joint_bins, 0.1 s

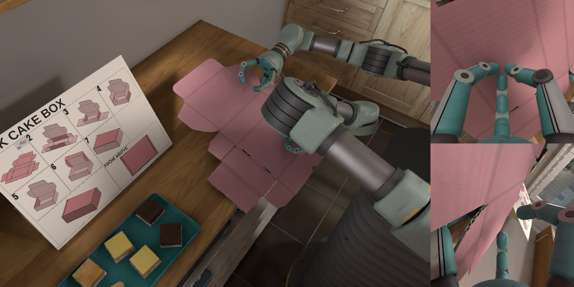R joints 65 27 -55 50 -79 83 73, 658 -98 925, 11 92 -37, -1 37 93, 44, tips 0 -30 133, 26 15 133, -26 15 133. L joints 104 -1 -119 123 -157 105 105, 453 -16 894, 64 8 -77, 76 9 64, 10, tips 0 13 146, 11 -6 147, -11 -7 147. Torso joints 328. Base. Camera 246 633 1686, 37 -50 -78, -80 -61 1

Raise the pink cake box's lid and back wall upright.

128 128 128 128 128 128 128 80 128 128 128 128 128 128 128 128 128 127 129 128 124 128 125 126 16 128 128 128 128 128 128 128 128 128 128 128 128 128
